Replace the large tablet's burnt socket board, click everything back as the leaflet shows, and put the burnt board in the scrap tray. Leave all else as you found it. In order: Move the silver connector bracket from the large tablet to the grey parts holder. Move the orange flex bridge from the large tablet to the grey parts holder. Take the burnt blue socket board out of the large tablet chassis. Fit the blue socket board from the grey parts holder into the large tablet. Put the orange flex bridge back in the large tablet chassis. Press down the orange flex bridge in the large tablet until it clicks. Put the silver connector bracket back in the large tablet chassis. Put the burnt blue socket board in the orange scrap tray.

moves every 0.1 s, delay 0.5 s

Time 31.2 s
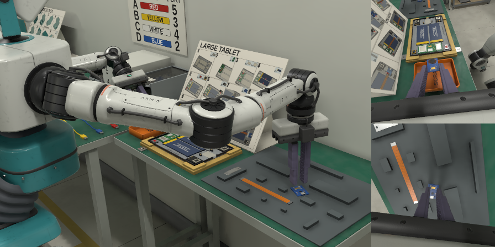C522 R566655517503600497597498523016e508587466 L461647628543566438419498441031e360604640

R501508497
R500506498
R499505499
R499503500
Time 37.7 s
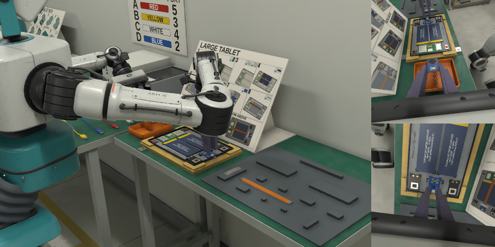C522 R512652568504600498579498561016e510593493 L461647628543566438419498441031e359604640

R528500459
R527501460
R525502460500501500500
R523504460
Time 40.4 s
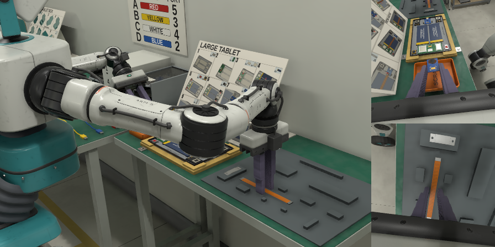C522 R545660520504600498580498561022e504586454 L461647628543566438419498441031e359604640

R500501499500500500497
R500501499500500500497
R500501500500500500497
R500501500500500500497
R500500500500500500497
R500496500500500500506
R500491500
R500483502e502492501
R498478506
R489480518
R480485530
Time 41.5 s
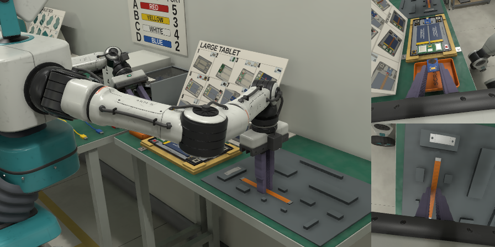C522 R545660520504600498580497561013e504586454 L461647628543566438419498441031e359604640

R477491538
R476496542
R474499542
R472500541
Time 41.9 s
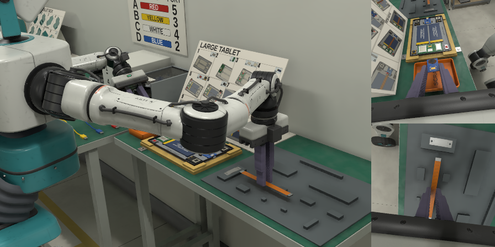C522 R544654521505600498580497560013e504584454 L461647628543566438419498441031e359605640

R471501541
R472501542
R473500542
R473499541
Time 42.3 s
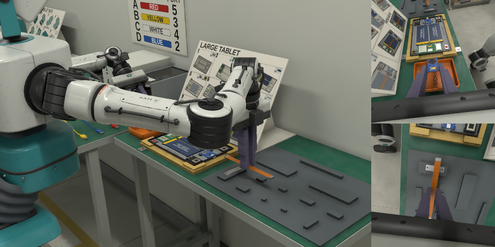C522 R534649536505600498580497561013e508586464 L461647628543566438419498441031e359604640

R473497541e500502540
R472497541e498501541
R472499540e496501541
R474501539
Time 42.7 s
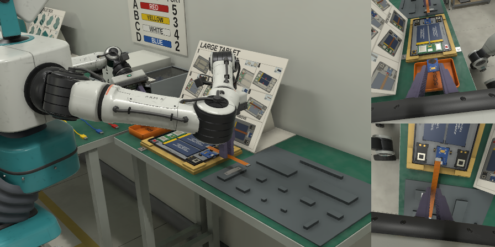C522 R521649554505600498580497560013e510590479 L461647628543566438419498441031e359604640

R476502537
R479505533
R486511522
R494514510
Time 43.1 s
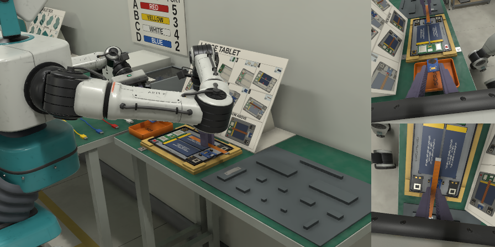C522 R508648572505600498580498560013e509592497 L461647628543566438419498441031e359604640

R499510503
hold
hold
hold
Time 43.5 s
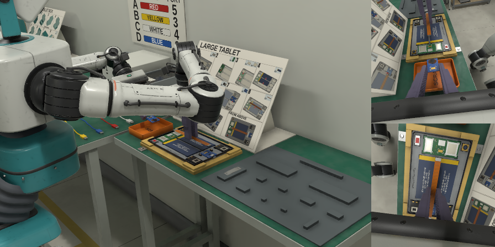C522 R497650587504600498580498561013e505593513 L461647628543566438419498441031e359605640

R499503501
R499505503
R499506503
R500506502
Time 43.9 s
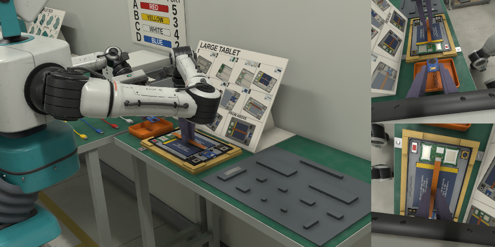C522 R495654590505600498580497561013e504595515 L461647628543566438419498441031e359605640

R501505501
R501503501500500500514
R500501500500500500507
hold
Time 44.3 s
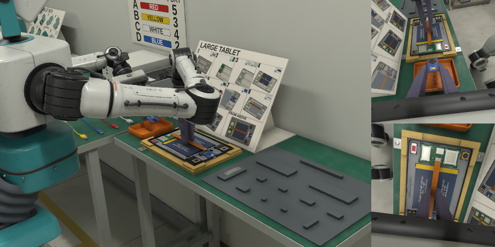C522 R495655591504600498580497561013e504595515 L461647628543566438419498441031e359605640

hold
hold
hold
R500500500
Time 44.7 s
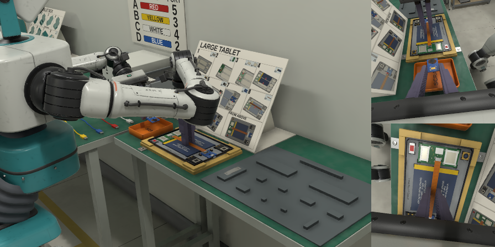C522 R495657591504600498580498560013e503596516 L461647628543566438419498441031e359605640

hold
hold
R499496500
R498493499
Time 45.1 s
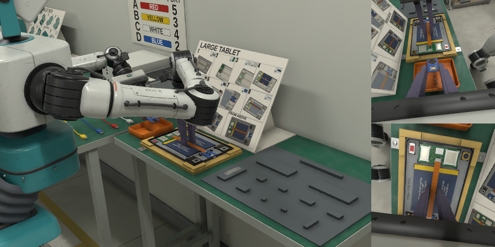C522 R495657591505600498580497560020e503596516 L461647628543566438419498441031e359605640

R495495497
R493500495
R494504496
R496506498
R498506499
R499505500
R500505500
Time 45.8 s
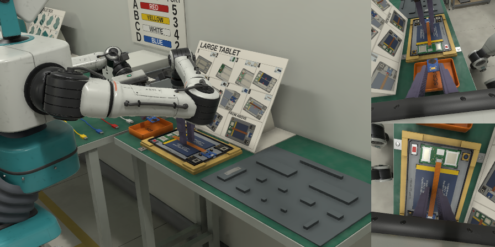C522 R494655591505600498580497560020e503596515 L461647628543566438419498441031e359605640

hold
hold
R501492498
R505481494499500501540
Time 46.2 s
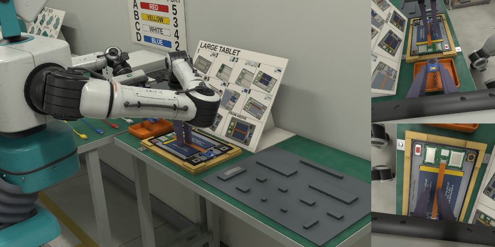C522 R492657589505600499580497560020e503597515 L461647628543566438419498441031e359605640

R514478481500500501540
R524483467500500500540
R529492459500500500540e511492459
R530498458500500500530e509492455
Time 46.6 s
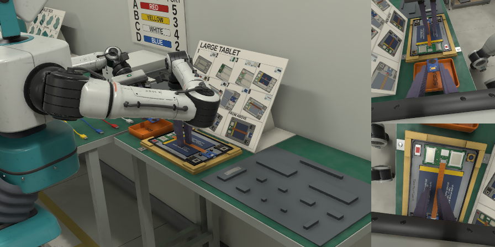C522 R492657589505600498580497560020e503597515 L461647628543566438419498441031e359605640

R530500457
R530500457
R529501458
R528503458
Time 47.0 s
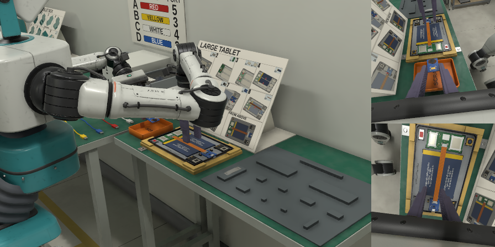C522 R500649579505600498580497560043e507594507 L461647628543566438419498441031e359605640

R525505463
R520507470
R513512481
R507515491
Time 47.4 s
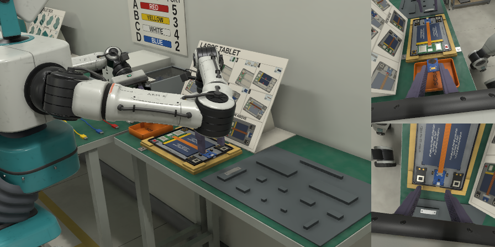C522 R514649561505600499580497560063e510591487 L461647628543566438419498441031e359605640

R502511496499500500500
hold
hold
R500504499
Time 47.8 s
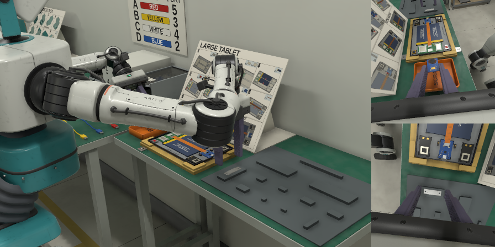C522 R525651546504600499580497560063e509589472 L461647628543566438419498441031e359604640

R501508498
R501508498
R501507499
R501505500
R500504501
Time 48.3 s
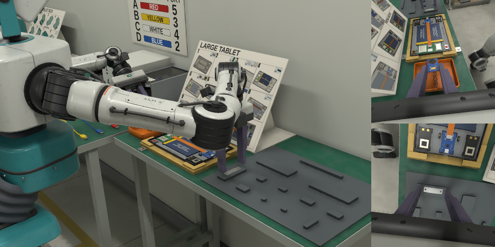C522 R526655545504600498580498561063e509590470 L461647628543566438419498441031e359604640

R500503501500500500486
hold
hold
hold
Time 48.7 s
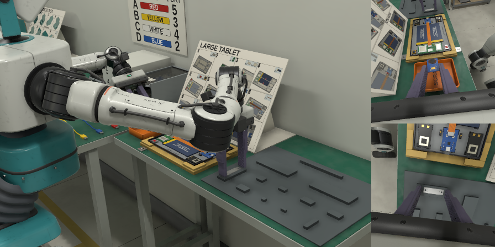C522 R526658544504600498580498560063e508591470 L461647628543566438419498441031e359604640

hold
hold
R499503500500500500494
hold
